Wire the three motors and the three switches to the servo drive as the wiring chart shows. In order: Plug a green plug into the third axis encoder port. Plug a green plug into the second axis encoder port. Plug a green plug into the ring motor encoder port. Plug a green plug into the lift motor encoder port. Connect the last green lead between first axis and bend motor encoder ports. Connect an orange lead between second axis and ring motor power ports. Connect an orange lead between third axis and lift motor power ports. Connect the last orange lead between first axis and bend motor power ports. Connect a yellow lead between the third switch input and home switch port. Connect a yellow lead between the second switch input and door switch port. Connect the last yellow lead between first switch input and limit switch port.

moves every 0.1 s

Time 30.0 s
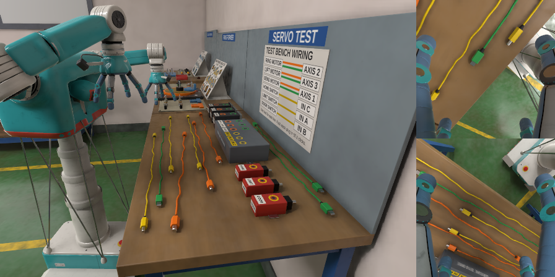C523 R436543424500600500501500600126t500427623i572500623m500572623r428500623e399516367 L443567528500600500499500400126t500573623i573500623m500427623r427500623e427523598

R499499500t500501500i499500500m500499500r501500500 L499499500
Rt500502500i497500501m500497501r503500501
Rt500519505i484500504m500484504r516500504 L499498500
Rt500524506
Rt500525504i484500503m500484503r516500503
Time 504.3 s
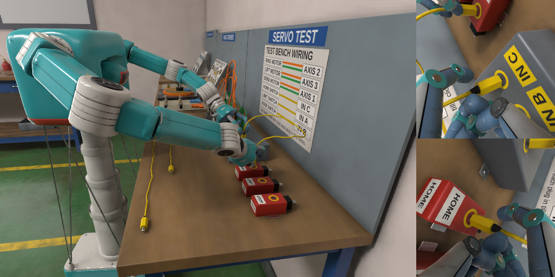C523 R537590420546561565583445493000t500526578i526500624m500527623r516500592e451529358 L532582456559562448420555475000t500474578i527500623m500473623r514500592e461537544

R502493502494500502500 L501492499505500503500
R501495501
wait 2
L499498500
Li494500501m500508500
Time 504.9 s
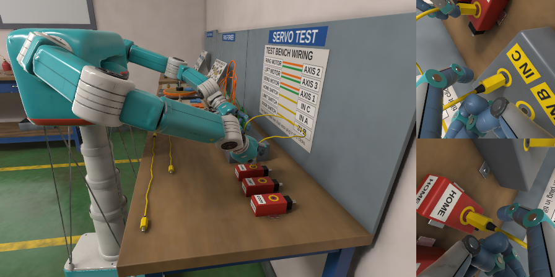C523 R537589420545564562584446496000t500526579i526500624m500527623r516500591e453525359 L532581456558565450419554477000t500474579i527500623m500473623r515500592e462534542

Lm500506501
Li493500500m500508500
Li491500498m500509498
Li491500498m500510497
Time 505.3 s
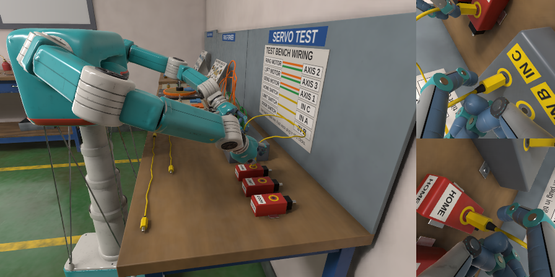C523 R537589420545564562584445496000t500526578i526500624m500527623r516500592e453525359 L532581456558565450419554476000t500474578i519500623m500482623r514500592e462534542

Li491500498m500510497
Li491500498m500509497
Li491500497m500509497
Li490500497m500509498
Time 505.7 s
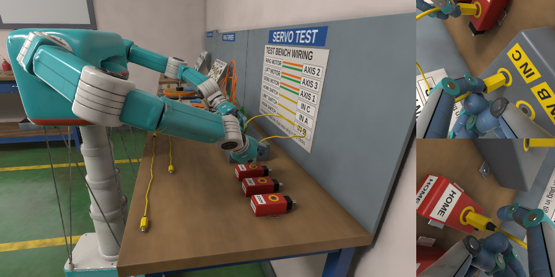C523 R537589420545564562584445496000t500526579i526500624m500527623r516500591e453525359 L532581456558565450419554476000t500474578i510500621m500489621r514500592e462534542

Li490500496
Li490500495m500509497
Lm500510496
hold
Ri492500500m500493500
Rm500494501
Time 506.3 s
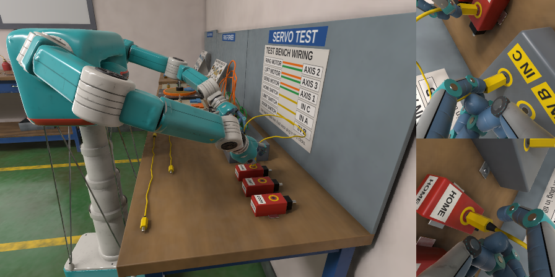C523 R537589420545564562584445496000t500526578i525500624m500526623r516500592e453525359 L532581456558564450419554476000t500475578i509500622m500489622r514500592e462534542

Ri491500499m500493500
Ri490500498m500491499
Ri490500497m500491498
Ri490500497m500491498
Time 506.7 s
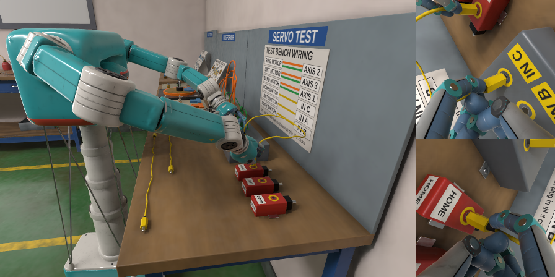C523 R537589420545564562584445496000t500526579i513500622m500516623r516500592e453525359 L532581456558564450419554476000t500475578i509500622m500489622r514500593e462534542

Ri490500496m500490497
Ri490500496m500490497
Ri490500495m500490496
Rm500490496
Ri491500496
hold
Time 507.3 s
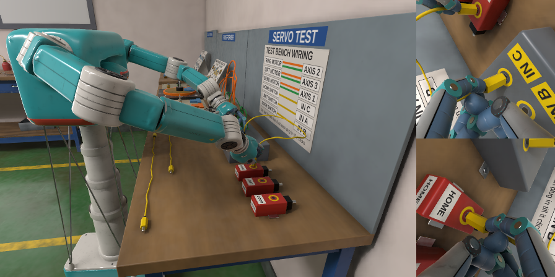C523 R537589420545564562584445495000t500526579i509500622m500513623r516500592e453525359 L532581456558564450419554476000t500475578i509500622m500489622r514500593e462534542

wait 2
L499500500
L499501500
hold
L499502501
hold
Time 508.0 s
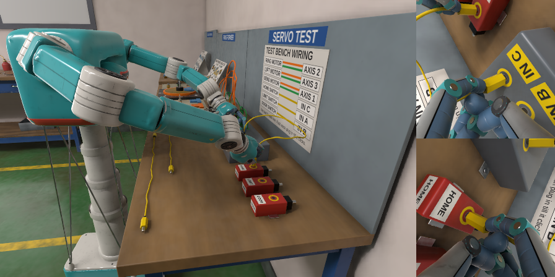C523 R537589420545564562584445495000t500526578i509500622m500513623r515500592e453525359 L532581456558564450419554476000t500475579i509500622m500489622r514500592e462534542

L500503501
hold
L499504500
L499504500
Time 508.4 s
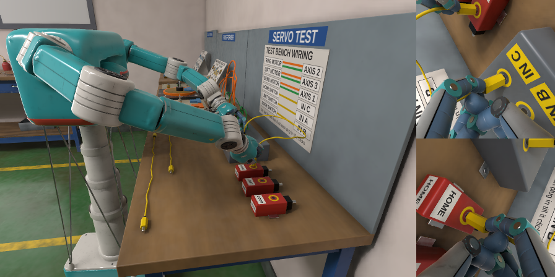C523 R537589420545564562584445495000t500526579i509500622m500513623r516500592e453525359 L532582456558564450419554476000t500475578i509500622m500489622r514500593e462534542

hold
L499504501
L499505501
L500505501
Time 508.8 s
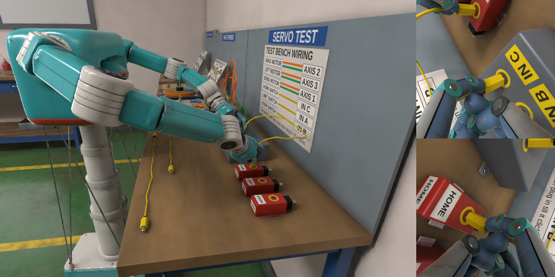C523 R537589420545564562584445496000t500526579i509500622m500513623r516500591e453525359 L532582456558564449419554476000t500475579i510500622m500489623r514500593e462535542

L500506501r504500491
hold
L500506501
L500507501
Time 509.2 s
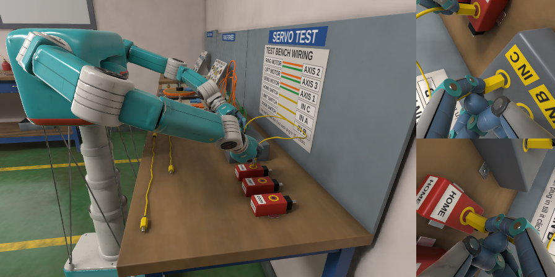C523 R537589420545564562584445496000t500526579i509500622m500513623r515500592e453525359 L532582456558564449420554476000t500475579i510500622m500489623r515500593e462535542

hold
L500508501
L500508501
L500508501
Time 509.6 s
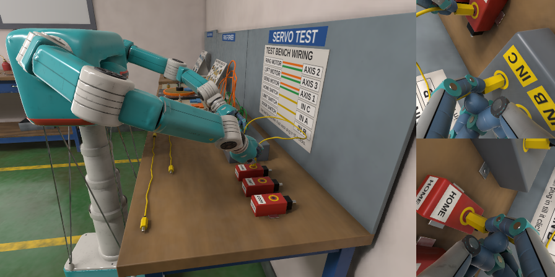C523 R537589420545564562584445496000t500526579i509500622m500513623r516500592e453525359 L532583456558564449420554476000t500475579i510500622m500488623r515500593e461535542

L500507501
L500507501
L500508501
hold
L499509500
L499510500
hold
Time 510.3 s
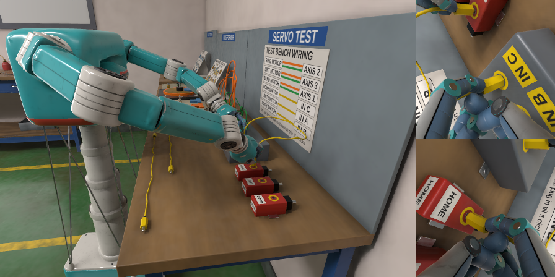C523 R537589420545564562584445496000t500526579i508500622m500513623r515500592e453525359 L532583455558563449420555476000t500475579i510500622m500488623r515500593e461536542

R501500500500500501500 L500511501
Lr504500491
R501500499500500500500 L501500500501500501500
R501500499
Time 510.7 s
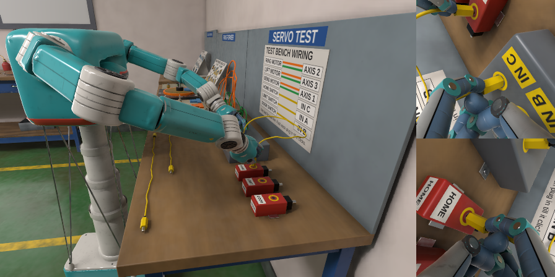C523 R537589420545564562584446496000t500526579i509500622m500513623r516500592e453525359 L532583455558563449420555476000t500475579i510500622m500488623r515500593e461536542

L501500500
hold
hold
hold
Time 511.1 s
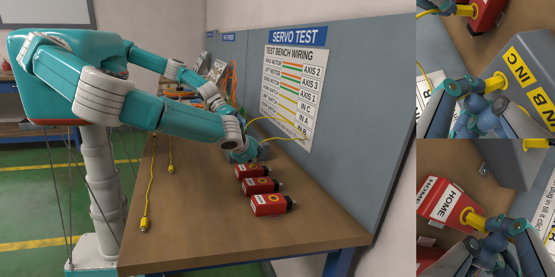C523 R537589420545564562584446495000t500526579i509500622m500513623r515500592e453525359 L532583455558564449419554476000t500475579i510500622m500488623r515500593e461536542

hold
hold
L500500501501500501500
R500501500
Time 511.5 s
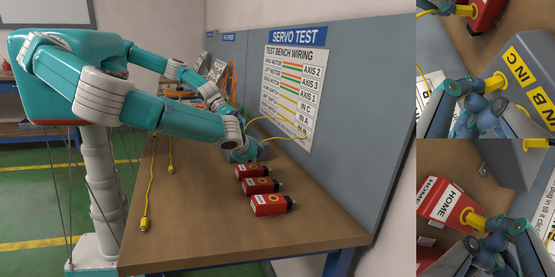C523 R537589420545564562584446495000t500526579i509500622m500513623r516500592e453525359 L532583455557564449419554477000t500475579i510500622m500488623r515500593e461536542

R499502499
R499503499 L500501500501499500500
hold
R500504500
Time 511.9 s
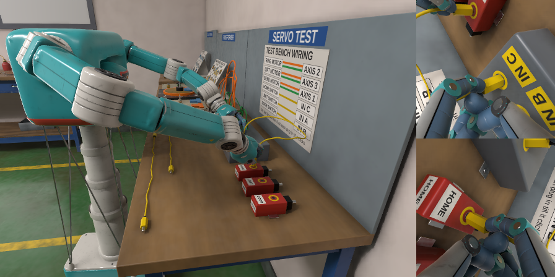C523 R537589420545564563584445495000t500526579i509500622m500513623r515500592e453526359 L532583455558564450419554476000t500475579i510500622m500488623r515500593e461535541

hold
R499505499
R498505498
R498506499
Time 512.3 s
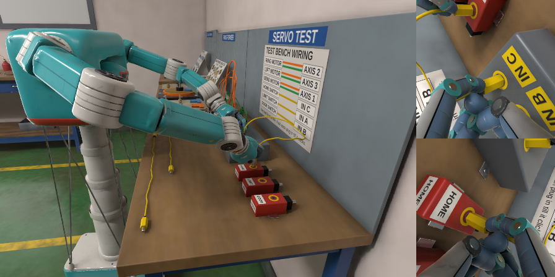C523 R537589420545563563584445495000t500526579i509500622m500513623r515500592e453526359 L532583455558564450419554476000t500475579i510500622m500488623r515500593e461535541

hold
R499506499
R499507499
hold
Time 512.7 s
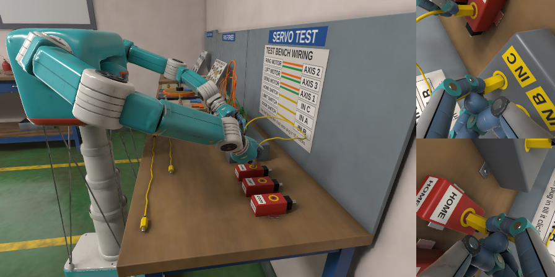C523 R537590420545563563583445495000t500526579i510500622m500513623r516500592e453527359 L532583455558564450419554476000t500475579i510500622m500488623r515500593e461535541

R499507499
R499507498i490500495
R499508498
hold
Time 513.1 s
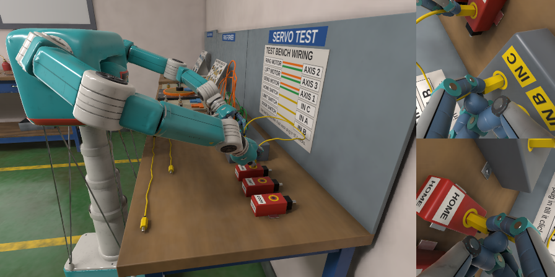C523 R538591420545563563584445495000t500526579i510500622m500513623r515500592e453527359 L532583455558564450419554476000t500475579i510500622m500488623r515500593e461535541

R499506499
R499506499
R499507499
hold
R499508499
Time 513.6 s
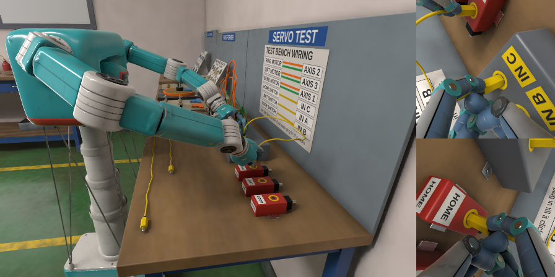C523 R537591420545563563583445495000t500526579i511500623m500513623r516500592e453528359 L532583456558564450419554476000t500475579i510500622m500488623r515500593e461535541

hold
R499509499
hold
R499510499
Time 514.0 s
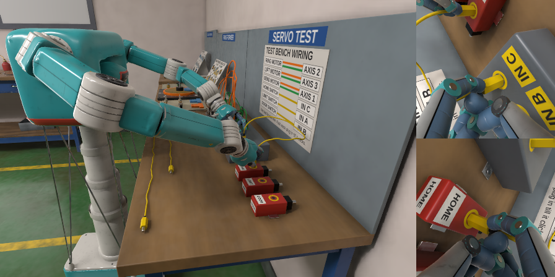C523 R538591420546563563583445495000t500526579i511500623m500513623r515500592e453528359 L532583456558564450419554476000t500475579i510500622m500488623r515500593e461536541

hold
R499511499
hold
R498512498
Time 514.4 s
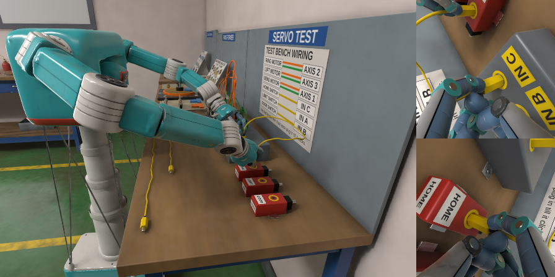C523 R538591420546563563583445495000t500526579i512500623m500513623r515500592e453529360 L531583456558564450419554476000t500475579i510500622m500488623r515500593e461536541

R499513498
R501500500500500500500 L501500500
R500500499499500501500
L501500500500500500500
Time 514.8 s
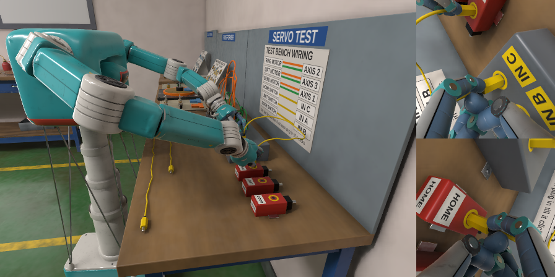C523 R538591420545563563583445495000t500526579i511500623m500512622r516500592e453529359 L532583455558564450419554476000t500475579i510500622m500488623r515500593e461535542

R500501499
hold
hold
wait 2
R499501499499500501500 Li496500498m500505498
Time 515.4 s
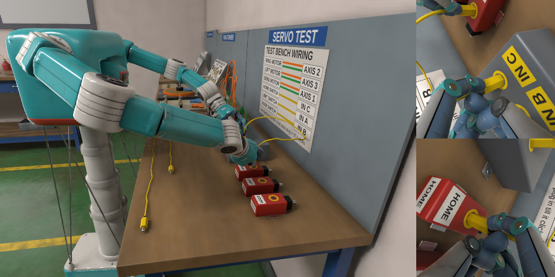C523 R538591420545563563583445495000t500526579i511500623m500512622r515500592e453528359 L532583456558564450419554476000t500475579i510500622m500488623r515500593e461536542

Lt500502505i506500500m500494500r504500492
hold
Lt500502506i506500500m500494500
Li506500499m500494499
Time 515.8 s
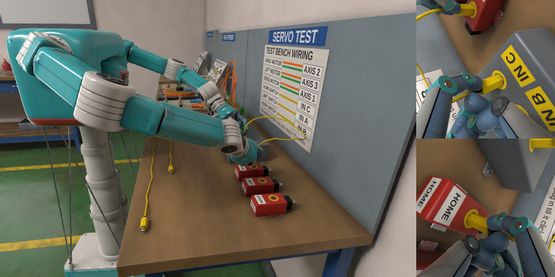C523 R537591420545564563584446496000t500526579i511500623m500512622r516500592e453528359 L532584456558564450419554476000t500475579i515500622m500483623r515500593e461536541

Li507500500m500492500
Li509500502
Li507500502
hold
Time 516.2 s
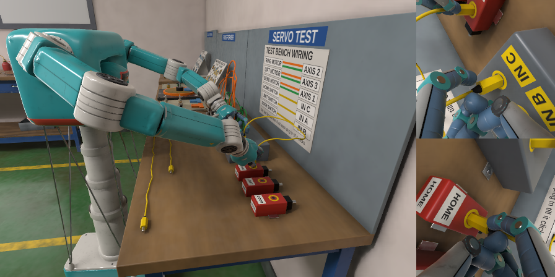C523 R537591420545564563584446496000t500526579i511500623m500512622r515500592e453528359 L532584456558564450419554476000t500475580i523500623m500476623r515500593e461536541

hold
Ri506500500m500506500
Lt500502505
Ri506500499m500506499
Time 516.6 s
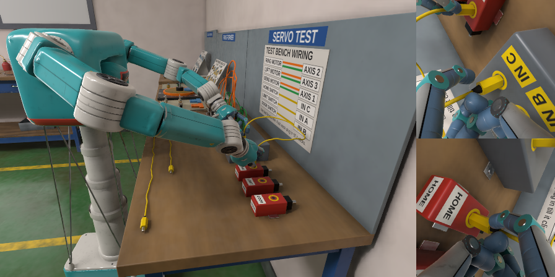C523 R537592420545564563584446496000t500526579i515500622m500516622r516500592e453528359 L532584456558564450419554476000t500475579i525500623m500475623r515500593e461536541

Ri506500499m500506499 Lt500502506
Ri506500499m500507500
Ri507500499m500507500
Ri507500501m500505501
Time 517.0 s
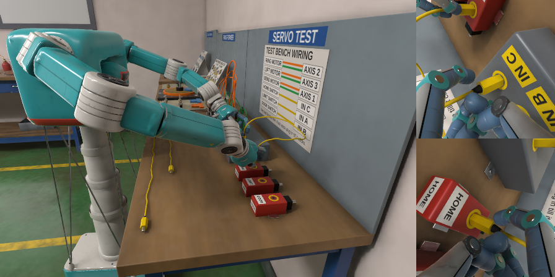C523 R537592420544564563584446496000t500526578i522500621m500524622r515500592e453528359 L532584456558564450419554476000t500474580i525500623m500475623r515500593e461536541

Ri505500502
Ri502500502m500501501 Lr503500492
Rm500500501
hold
Lt500502505
R499498499 L498498500
R496494495500500499500 L493495503t500502506
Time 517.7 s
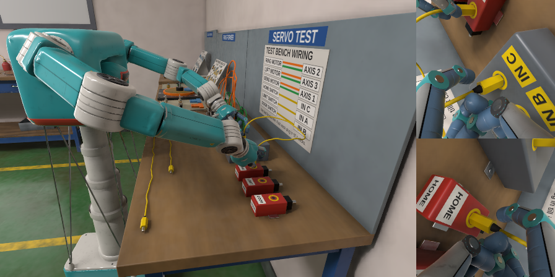C523 R537592420545564563584446496000t500526579i525500623m500525623r516500592e453528359 L531583456558564450419554476000t500474579i525500623m500475623r515500593e461536542

R492490490 L488491508
R487485482 L481486515
R483480477498500500500 L477481519502501501500
R481475473493498501500 L476476519506503503500r503500491
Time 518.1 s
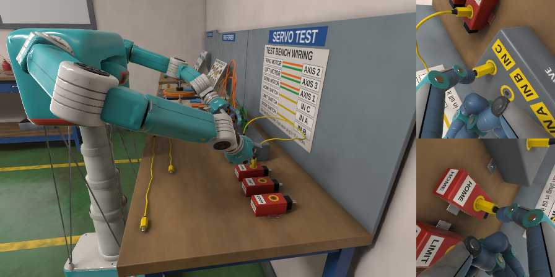C523 R532585411545565561584445497000t500526578i525500623m500525623r515500592e448523352 L523577462557566451419554479000t500474580i525500623m500475623r515500593e462535552

R481472472489495502500 L477472517510504505500
R483473475486494504500 L479474516513505507500e507466511
R483477480485494505500 L480478517514505508500
R482484488484495504500 L480485520514505508500
